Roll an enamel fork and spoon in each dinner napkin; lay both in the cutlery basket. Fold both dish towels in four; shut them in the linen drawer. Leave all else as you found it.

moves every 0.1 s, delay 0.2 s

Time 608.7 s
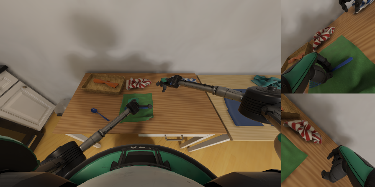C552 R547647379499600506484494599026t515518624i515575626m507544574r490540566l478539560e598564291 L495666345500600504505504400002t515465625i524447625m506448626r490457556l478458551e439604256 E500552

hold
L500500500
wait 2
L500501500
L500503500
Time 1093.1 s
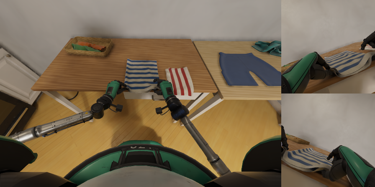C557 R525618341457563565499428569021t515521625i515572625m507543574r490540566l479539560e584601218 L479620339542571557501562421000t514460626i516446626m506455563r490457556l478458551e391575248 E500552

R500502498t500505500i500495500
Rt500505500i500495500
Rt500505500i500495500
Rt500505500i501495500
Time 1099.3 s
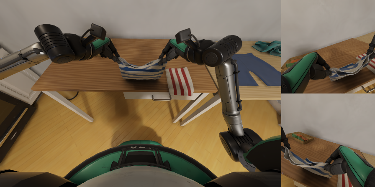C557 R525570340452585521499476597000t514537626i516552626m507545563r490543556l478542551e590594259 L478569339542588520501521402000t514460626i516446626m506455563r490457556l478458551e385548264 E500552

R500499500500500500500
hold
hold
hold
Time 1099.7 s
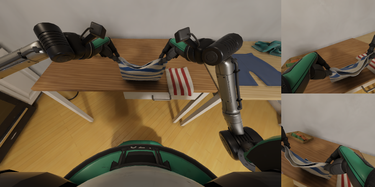C557 R525570340453586521499476597000t514537626i516552626m507545563r490543556l478542551e590594261 L478569339542588520501521402000t514460626i516446626m506455563r490457556l478458551e385548264 E500552

R503499500496501496500 L498499500498499503500
R505499500493502493500 L496499499496499505500
R504498501494501494500 L497499500
R501499500 L499500500499500502500
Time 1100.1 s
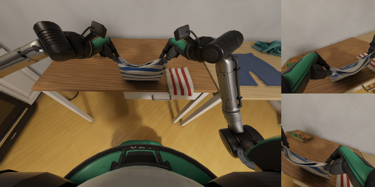C557 R526569340456588518499479598000t514537626i516552626m507545563r490543556l478542551e590593262 L478569339540590519501520402000t514460626i516446626m506455563r490457556l478458551e385548265 E500552

hold
hold
hold
hold
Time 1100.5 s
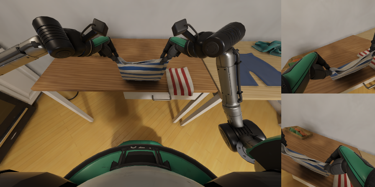C557 R527569340459590515499483599000t514537626i516552626m507545563r490543556l478542551e590591266 L477569339537591517501518402000t514460626i516446626m506455563r490457556l478458551e386548266 E500552

hold
hold
hold
hold
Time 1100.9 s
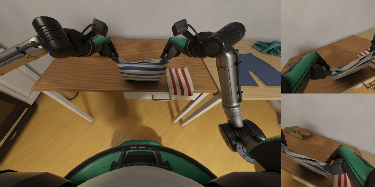C557 R527569340459590515499483599000t514537626i516552626m507545563r490543556l478542551e590591266 L477569339537591517501518402000t514460626i516446626m506455563r490457556l478458551e386548266 E500552

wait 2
R500500497499500500500 L499500496498500500500
R500501493498500500500 L499500493497500500500
R500501491497500500500 L499500491497500500500
R500500491496500500500 L500500490497500500500
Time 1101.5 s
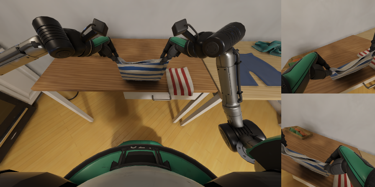C557 R527569340459590515499483599000t514537626i516552626m507545563r490543556l478542551e590591266 L477569339537591516501517401000t514460626i516446626m506455563r490457556l478458551e385547266 E500552

R500499491496500500500 L500500490497500500500
R501500491497500500500 L500501491497500500500
R500507493498500500500 L500508494497500500500
R500515494498500499500 L500515495497500500500
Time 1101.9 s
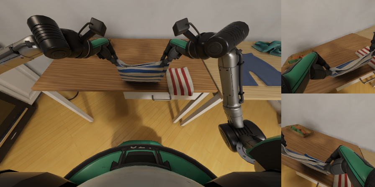C557 R527570336459591510499488599000t514537626i516552626m507545563r490543556l478542551e590591266 L477569335538592512501513401000t514460626i516446626m506455563r490457556l478458551e385547265 E500552

R500519495498500500500 L500519496
R500519496498500500500 L500519496498500500500
R500519496498500500500 L500519496
R500520496498500500500 L500519497498500500500
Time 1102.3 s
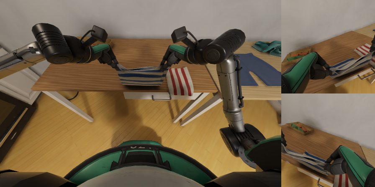C557 R527575333459591508499491600000t514537626i517552626m507545563r490543556l478542551e591593262 L477574332538592509501509400000t514460626i516446626m506455563r490457556l478458551e384548263 E500552

R500520497498500500500 L500520497498500500500
R500520498497500500500 L500520497497500500500
R500521498497500500500 L500520497497500500500
R500521497497500500500 L500521497497500500500
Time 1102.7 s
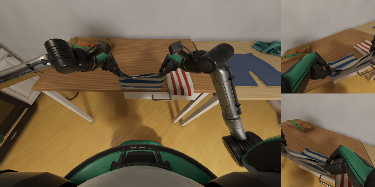C557 R527583332459591505499494600000t514537626i517552626m507545563r490543556l478542551e592595256 L477582331538592507501507400000t514459626i516446626m506455563r490457556l478458551e384550262 E500552

R500521497497500500500 L500521497497500500500
R500519499497500500500 L500520498496500500500
R500513507495500500500 L500513507495500500500
R501506516494500500500 L500506516494500500500e508501514
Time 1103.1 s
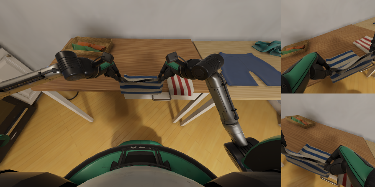C557 R527592331459591501499498600000t514537626i517552626m507545563r490543556l478542551e593596251 L477591329538593502501502400000t514459626i516446626m506455563r490457556l478458551e384552261 E500552

R500502522493500500500 L500501522493500500500
R500503522492500499500 L501501522493500500500
R499504520493500500500 L501504520493500500500
R500506517494500500500 L500507517494500500500
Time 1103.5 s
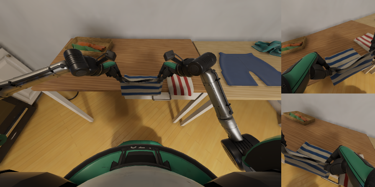C557 R527596335459591494499506600000t514537626i517552626m507545563r490543556l478542551e591596256 L477595334538592495501494400000t514459626i516446626m506455563r490457556l478458551e387553265 E500552

R500508516494500500500 L500508516494500500500
R500508515494500500500 L500509516494499501500
R500509515494501500500 L500509516494499501500
R500509516495501500500 L500509516495500500500
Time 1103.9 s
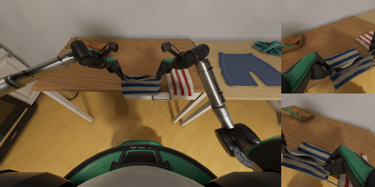C557 R527598343459590484498516599000t514537626i517552626m507545563r490543556l478542551e587594264 L477597342538591486501484401000t514459626i516446626m506455563r490457556l478458551e391556271 E500552

R500509516495500500500 L500508515495500500500
R500509515494500500500 L500508515494500500500
R500510513494500500500 L500510513494500500500
R501512512494500500500 L500513512494500500500
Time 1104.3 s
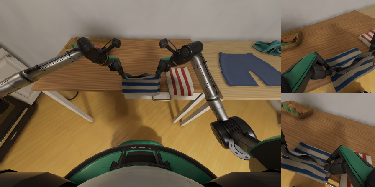C557 R526602349459588477499525597000t514537626i517552626m507545563r490543556l478542551e584592270 L477601348538590478501476403000t514459626i516446626m506455563r490457556l478458551e396557276 E500552

R501513510495500499500 L500514511494500500500
R500513510495500499500 L499513511494500500500
R499512510494500500500 L499512510495500500500
R500512511494501500500 L500512510495500500500
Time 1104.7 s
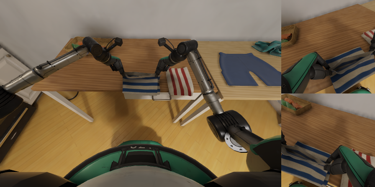C557 R527607354460586469498533594000t514537626i517551626m507545563r490543556l478542551e581590274 L477606353538587470501467406000t514459626i516446626m506455563r490457556l478458551e401559281 E500552

R501512511494501500500 L500512510494499500500
R501512510495500500500 L500512510494499500500
R500507506497500500500 L500507506
L500503502
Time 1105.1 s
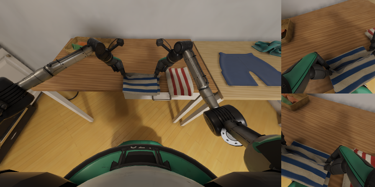C557 R526612358460583462499541591000t514537626i517551626m507545563r490543556l478542551e578587279 L477611357538584463501459409000t514459626i516446626m506455563r490457556l478458551e406561284 E500552

hold
hold
hold
hold
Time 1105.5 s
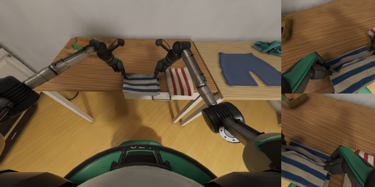C557 R526614359460582459499544590000t514537626i517551626m507545563r490543556l478542551e576586281 L477613358539583460501457410000t514459626i516446626m506455563r490457556l478458551e408561286 E500552

hold
hold
hold
R504500496499500500500 L504500498499500500500
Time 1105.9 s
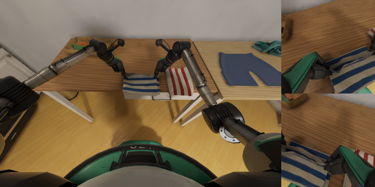C557 R526614359460582460499544590000t514537626i517551626m507545563r490543556l478542551e577586280 L477613358539583460501457410000t514459626i516446626m506455563r490457556l478458551e408561286 E500552

R508501492 L508502496
R511502490498500500500 L510502494498500500500
R511503490 L510502494
R510503490498500500500 L511502495498501500500
R510502490498500500500 L511503495
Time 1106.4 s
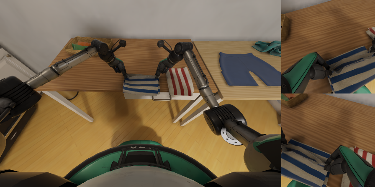C557 R529614357460582458499545589000t514537626i517551626m507545563r490543556l478542551e579587279 L479614357539583459501455411000t514459626i516446626m506455563r490457556l478458551e409562286 E500552

R510502491498500500500 L511502494498500500500e504498504
R511502490498499500500 L511502494
R511501490498499500500 L512501495498500500500
R511501490498500500500 L511502494
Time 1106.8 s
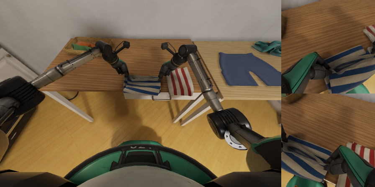C557 R533615353460581457499547588000t514537626i517551626m507545563r490543556l478542551e582589276 L484615355538582457501453412000t514459626i516446626m506455563r490457556l478458551e411562287 E500552

R511501491498500500500 L511501494498500500500
R510502491498500500500 L511502494
R510502491498500500500 L511502494498500500500
R510501491 L510503495
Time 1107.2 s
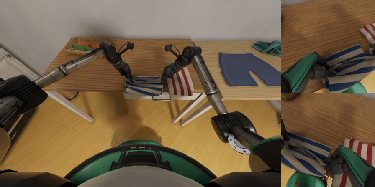C557 R538616349460579454499550587000t514537626i517551626m507545563r490543556l478542551e585590273 L488616353538581455501451413000t514459626i516446626m506455563r490457556l478458551e413563288 E500552

R510502490498500500500 L510502495498500500500
R510502490 L511502495
R510502490498500500500 L511501495498500500500
R511502490498499500500 L510502495
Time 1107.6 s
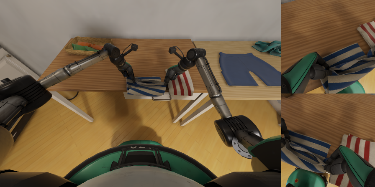C557 R542617345460578453499551586000t514537626i517551626m507545563r490543556l478542551e587590269 L492617350538579453501449414000t514459626i516446626m506455563r490457556l478458551e415564289 E500552

R511502490498499500500 L510502495498500500500
R510501490498500500500 L511503494
R510501490498500500500 L511502495498500500500
R510501490498500500500 L511502495
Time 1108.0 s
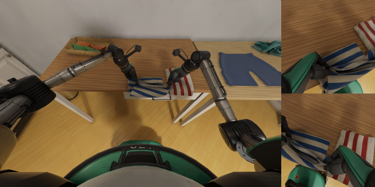C557 R546618341460577450499554584000t514537626i517551626m507545563r490543556l478542551e590591266 L497618348538578451501447415000t514459626i516446626m506455563r490457556l478458551e418565290 E500552

R510502490498500500500 L511502495498500500500
R510502491498500500500 L510503494
R511502491498500500500 L510502494498500500500
R510501492 L510501495
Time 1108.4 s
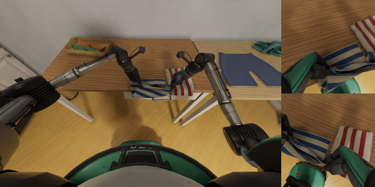C557 R550618337460576449499556583000t514537626i517551626m507545563r490543556l478542551e593591263 L502619346538577449501445417000t514459626i516446626m506455563r490457556l478458551e420566291 E500552

R507501495499500500500 L507501497
hold
R500500499
hold
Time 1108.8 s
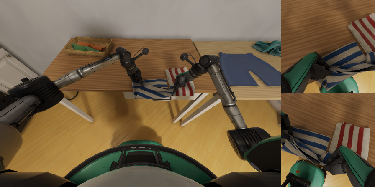C557 R554619334460575447499557582000t514537626i517551626m507545563r490543556l478542551e595591260 L505619344538576448501443418000t514459626i516446626m506455563r490457556l478458551e423566292 E500552

hold
hold
R496495505503500500500 L496495500502500500500
R493491510506500500500 L492491500505500500500
R491489514507500500500 L489490501507500500500
